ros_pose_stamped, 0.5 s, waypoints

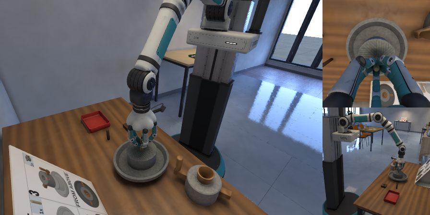R 683 17 858, -2 0 -100, 94 35 -2, 9, tips 0 -12 146, 13 -4 144, 8 11 145, -7 10 146, -12 -4 144. Base. Camera 1055 334 1297, -73 -47 -50, -57 82 7
pose: {position: {x: 0.6826, y: 0.0175, z: 0.8585}, orientation: {x: -0.569, y: -0.822, z: 0.007, w: 0.008}}
gripper: {position: 0.0094}
thumb: {thumb_x: 0.0000, thumb_y: -0.0123, thumb_z: 0.1462}
index: {index_x: 0.0128, index_y: -0.0042, index_z: 0.1445}
middle: {middle_x: 0.0076, middle_y: 0.0110, middle_z: 0.1448}
ring: {ring_x: -0.0073, ring_y: 0.0101, ring_z: 0.1459}
little: {little_x: -0.0119, little_y: -0.0038, little_z: 0.1441}
base: {forward: 0.0000, left: 0.0000, turn_left: 0.000}

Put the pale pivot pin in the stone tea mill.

pose: {position: {x: 0.6823, y: 0.0173, z: 0.8466}, orientation: {x: -0.570, y: -0.822, z: 0.001, w: 0.002}}
gripper: {position: 0.0000}
thumb: {thumb_x: 0.0000, thumb_y: -0.0055, thumb_z: 0.1429}
index: {index_x: 0.0066, index_y: -0.0022, index_z: 0.1408}
middle: {middle_x: 0.0043, middle_y: 0.0051, middle_z: 0.1415}
ring: {ring_x: -0.0021, ring_y: 0.0020, ring_z: 0.1407}
little: {little_x: -0.0068, little_y: -0.0019, little_z: 0.1410}
base: {forward: -0.0002, left: -0.0001, turn_left: 0.000}
